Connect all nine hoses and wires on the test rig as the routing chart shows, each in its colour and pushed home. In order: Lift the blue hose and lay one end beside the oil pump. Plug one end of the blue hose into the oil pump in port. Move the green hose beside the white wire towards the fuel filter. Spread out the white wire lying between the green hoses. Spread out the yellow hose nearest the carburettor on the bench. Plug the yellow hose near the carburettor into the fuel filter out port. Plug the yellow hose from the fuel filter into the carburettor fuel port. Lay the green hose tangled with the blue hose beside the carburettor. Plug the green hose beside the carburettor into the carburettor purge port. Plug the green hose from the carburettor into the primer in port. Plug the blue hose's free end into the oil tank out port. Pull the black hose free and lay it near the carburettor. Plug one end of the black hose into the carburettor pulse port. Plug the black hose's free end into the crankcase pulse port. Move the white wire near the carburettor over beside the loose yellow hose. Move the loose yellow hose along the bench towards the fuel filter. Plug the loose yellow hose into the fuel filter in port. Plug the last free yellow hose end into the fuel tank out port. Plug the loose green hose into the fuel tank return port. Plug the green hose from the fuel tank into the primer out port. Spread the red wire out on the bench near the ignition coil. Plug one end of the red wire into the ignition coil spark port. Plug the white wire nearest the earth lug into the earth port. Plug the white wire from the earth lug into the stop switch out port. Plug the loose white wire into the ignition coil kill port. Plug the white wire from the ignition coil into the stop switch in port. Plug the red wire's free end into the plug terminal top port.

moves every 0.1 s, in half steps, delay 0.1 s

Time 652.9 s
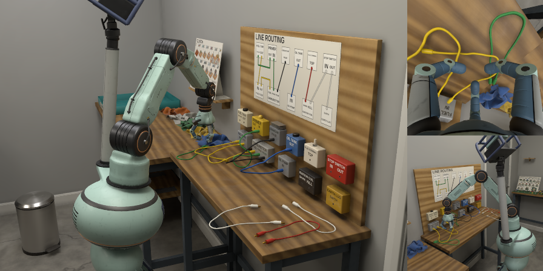C518 R496661741497600505448494585036t500474632i523514632m478513632e465548675

R503512495506426508500
R503514497508428508500
R500514498508428510500
R498516500505428514500
R498514501503428515500
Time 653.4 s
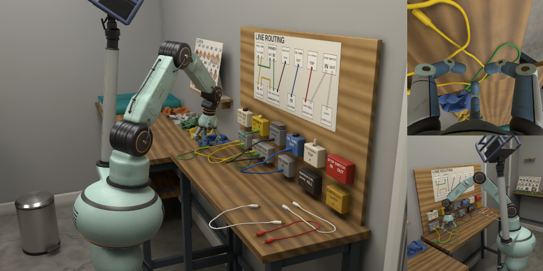C518 R496664740485599506407484533037t500474632i523514632m478513632e469551676

R498514501503428513500
R498514500501428515500
R500516500499430514500
R500526500498446510500
R498536500499464506500
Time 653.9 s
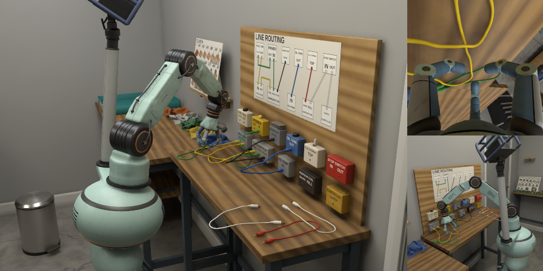C518 R496668740473596493407472475037t500474632i523514632m478513632e474560683

R498536500499482504500
R498532500
R496528499
R493526496
R486516490500504498500
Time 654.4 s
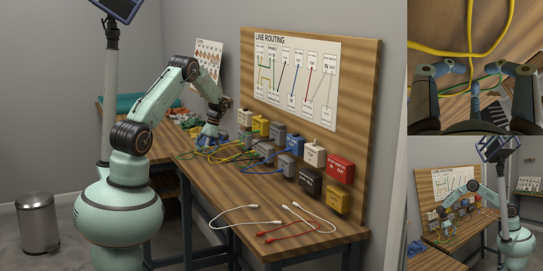C518 R495677739471595487414468460037t500474632i523514632m478513632e476566687

R477504484500508498500
R474498481500508500500
R474500481500508500500
R475500484500510500500
R475500484500510500500
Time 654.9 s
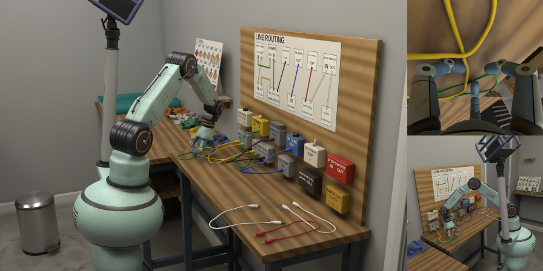C518 R489679736471595489411469465037t500473632i523514632m478513632e474563685

R475500486500510500500
R475500486500510500500
R476500488500510500500
R476500490500512502500
R476500490500512502500
